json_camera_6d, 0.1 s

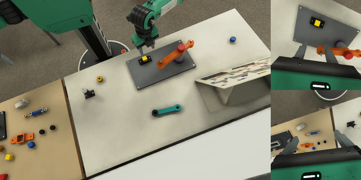R -610 -104 744, 14 33 93, 96 -26 -5, 110. L 56 -199 811, 15 34 93, 86 -51 5, 53. Camera 891, -14 -34 -93
{"right": {"position": [-0.610, -0.104, 0.744], "rotation": [-0.226, -0.906, 0.359, 0.964, -0.261, -0.051], "gripper": 0.110}, "left": {"position": [0.056, -0.199, 0.811], "rotation": [-0.493, -0.787, 0.369, 0.857, -0.513, 0.050], "gripper": 0.053}}

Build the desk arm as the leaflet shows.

{"right": {"position": [-0.611, -0.104, 0.744], "rotation": [-0.226, -0.905, 0.359, 0.964, -0.261, -0.052], "gripper": 0.110}, "left": {"position": [0.009, -0.188, 0.819], "rotation": [-0.537, -0.761, 0.364, 0.832, -0.550, 0.076], "gripper": 0.053}}
